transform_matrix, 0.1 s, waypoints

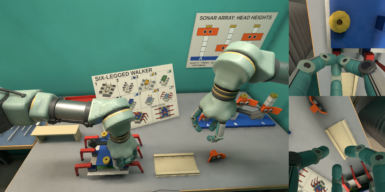R 347 -289 225, 0 0 -100, -34 94 0, 31, tips 0 -23 147, 20 12 147, -20 12 147. L 374 -12 103, 0 0 -100, 94 33 0, 0, tips 0 6 147, 7 -4 146, -5 -4 147. Base. Head -13 38. Camera 106 -21 602, 77 -18 -62, -23 -97 0
right matrix: -0.940 -0.340 -0.002 0.347 -0.340 0.940 0.004 -0.289 0.000 0.005 -1.000 0.225; gripper: 0.031; thumb: 0.000 -0.023 0.147; index: 0.020 0.012 0.147; middle: -0.020 0.012 0.147
left matrix: -0.333 0.943 0.003 0.374 0.943 0.333 -0.005 -0.012 -0.006 0.001 -1.000 0.103; gripper: 0.000; thumb: 0.000 0.006 0.147; index: 0.007 -0.004 0.146; middle: -0.005 -0.004 0.147
base: 0.000 0.000 0.000
head: -0.231 0.663

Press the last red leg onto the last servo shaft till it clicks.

right matrix: -0.941 -0.340 -0.005 0.352 -0.340 0.941 0.000 -0.310 0.005 0.002 -1.000 0.215; gripper: 0.034; thumb: 0.000 -0.025 0.147; index: 0.021 0.012 0.147; middle: -0.021 0.013 0.147
left matrix: -0.329 0.944 -0.003 0.375 0.944 0.329 -0.002 -0.008 0.000 -0.003 -1.000 0.118; thumb: 0.000 0.000 0.144; index: -0.002 0.001 0.143; middle: 0.004 0.002 0.142
base: -0.001 0.000 0.000
head: -0.248 0.663
